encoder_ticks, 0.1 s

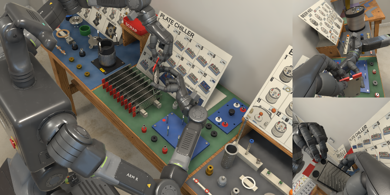R joints 42 39 -37 90 142 -54 3, 470 -76 233, -49 87 4, 86 48 16, 55, tips 15 10 124, 24 80 125, 6 80 125, -10 40 59, -21 39 54. L joints 110 20 -85 82 116 -63 9, 476 -69 311, -26 -16 -95, -52 86 0, 0, tips 16 -40 125, 24 -54 126, 6 -54 126, -10 -43 56, -22 -41 51. Torso joints 251. Base. Camera -105 -747 1103, 41 53 -75, 79 -61 0
2527,2493,1632,3075,3666,1436,2080,55,15,10,124,24,80,125,6,80,125,-10,40,59,-21,39,54,3294,2277,1075,2981,3364,1337,2149,0,16,-40,125,24,-54,126,6,-54,126,-10,-43,56,-22,-41,51,251,0,0,2048

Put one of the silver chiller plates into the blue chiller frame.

2527,2493,1633,3076,3666,1436,2079,40,15,22,124,24,74,125,6,75,124,-10,41,56,-21,39,52,3295,2277,1076,2981,3365,1336,2149,0,18,-54,120,22,-47,124,5,-48,122,-10,-43,56,-21,-41,51,251,0,0,2048
